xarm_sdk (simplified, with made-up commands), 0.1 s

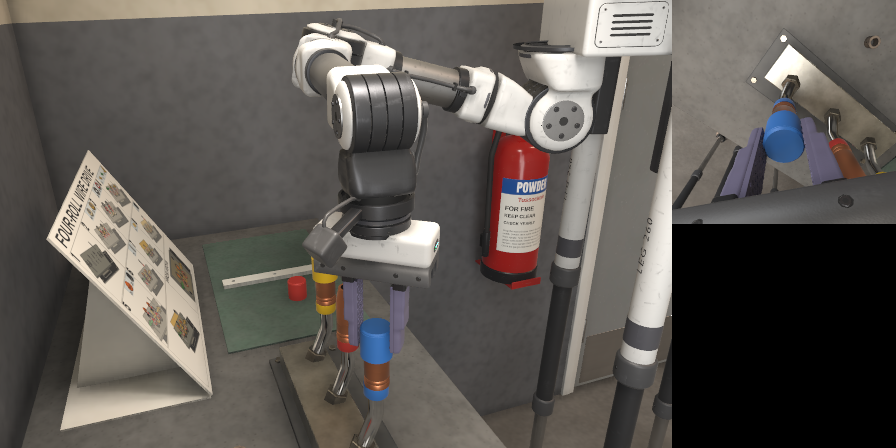R 524 406 182, 0 0 -100, 95 -31 0, 32. Base. Camera 534 868 494, 5 -92 -38, -100 -5 -3
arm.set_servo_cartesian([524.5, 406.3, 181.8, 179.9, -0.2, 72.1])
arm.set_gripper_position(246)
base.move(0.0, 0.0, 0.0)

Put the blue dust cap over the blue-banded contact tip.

arm.set_servo_cartesian([524.6, 406.3, 180.8, 179.9, -0.2, 72.1])
arm.set_gripper_position(339)
